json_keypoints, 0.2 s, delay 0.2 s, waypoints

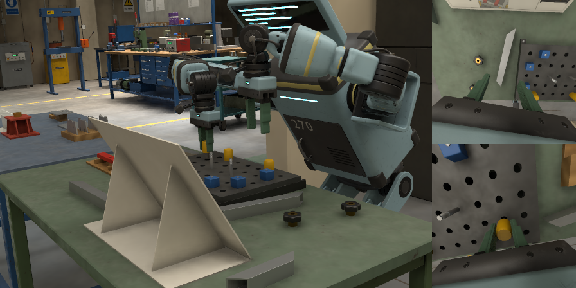R 441 -151 82, 0 0 -100, 1 -100 0, 29. L 551 256 221, 0 0 -100, -19 -98 0, 60. Base. Camera 1330 1235 465, -54 -81 -22, -82 56 -5
{"right": {"points": [441.0, -151.7, 202.2, 440.6, -126.8, 82.3, 440.9, -176.1, 82.2]}, "left": {"points": [551.1, 256.2, 341.4, 543.0, 216.8, 221.5, 558.4, 295.4, 221.4]}, "base": [0.0, 0.0, 0.000]}

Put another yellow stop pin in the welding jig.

{"right": {"points": [440.7, -151.4, 196.3, 440.7, -141.4, 76.3, 440.7, -161.4, 76.3]}, "left": {"points": [550.5, 255.3, 341.6, 542.5, 216.4, 221.5, 558.0, 295.0, 221.7]}, "base": [0.2, -0.4, 0.000]}
